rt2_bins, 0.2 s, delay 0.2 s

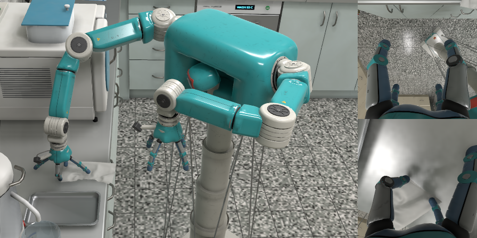R 495 -347 12, -1 1 -100, -80 -60 0, 63, tips 0 -30 123, 98 0 106, 0 47 122, -98 0 107. L 435 109 325, 0 0 -100, 0 -100 0, 126, tips 0 73 123, 73 0 123, 0 -73 123, -73 0 123. Camera 1285 837 1263, -63 -51 -58, -66 75 5

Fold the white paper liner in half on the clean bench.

0 125 126 134 126 131 122 121 128 127 129 128 128 128 128 128 128 128 128 128 128 128 128 128 128 128 0 128 128 128 128 128 128 128 128 128 128 128 128
